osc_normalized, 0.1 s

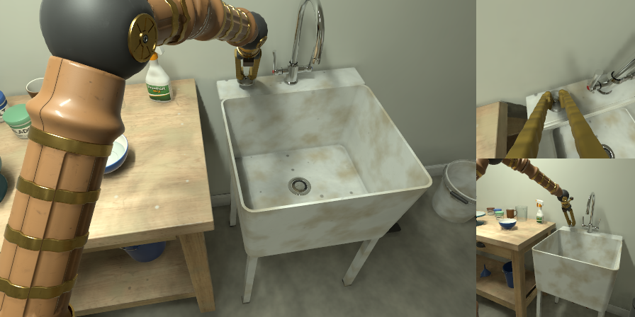R 1140 326 921, 47 34 -81, 59 -81 0, 19. Camera 297 -242 1626, 53 38 -76, 58 -81 0

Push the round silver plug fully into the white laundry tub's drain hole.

[-0.068, -0.073, 0.035, -0.003, 0.001, 0.008, 1.00]
